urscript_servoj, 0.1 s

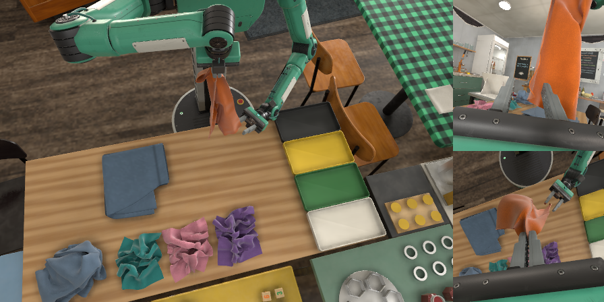R joints 116 32 -86 100 -55 104 -96, 481 -102 573, -17 3 -98, 17 99 0, 3. L joints 6 26 -45 98 -3 35 -152, 482 -3 202, 45 -79 42, -87 -50 0, 43. Torso joints 777. Base. Camera 1034 -239 1293, -39 13 -91, 25 97 3
servoj([2.0170, 0.5545, -1.4969, 1.7505, -0.9577, 1.8198, -1.6679]) # right
rq_move(248) # right
servoj([0.0970, 0.4521, -0.7929, 1.7168, -0.0553, 0.6106, -2.6547]) # left
rq_move(156) # left
set_torso([0.777])
set_base([0.000, 0.000, 0.0000])

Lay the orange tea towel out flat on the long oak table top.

servoj([2.0169, 0.5544, -1.4967, 1.7502, -0.9576, 1.8202, -1.6688]) # right
rq_move(247) # right
rq_move(163) # left
set_base([0.000, 0.000, 0.0001])
